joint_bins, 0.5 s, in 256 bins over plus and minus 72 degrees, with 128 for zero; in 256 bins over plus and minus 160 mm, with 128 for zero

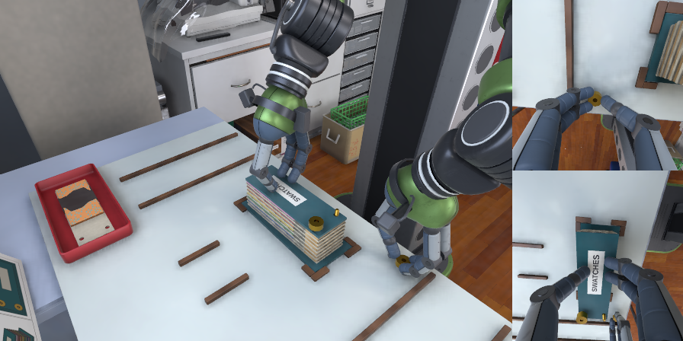R joints -46 15 58 -33 -44 -126, 461 117 95, 0 0 -100, -98 -18 0, 20, tips 0 -19 145, 12 18 146, -12 17 146. L joints 26 1 64 34 -86 55, 388 307 32, 0 2 -100, 1 -100 -2, 10, tips 0 13 145, 12 -14 146, -12 -14 146. Torso joints 815. Base. Camera 749 465 446, -46 -66 -60, -81 59 -3

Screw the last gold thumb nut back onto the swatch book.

128 128 128 128 128 128 40 128 128 128 128 128 128 128 128 128 128 128 128 128 128 128 0 128 127 128 128 129 128 128 129 128 128 128 128 128
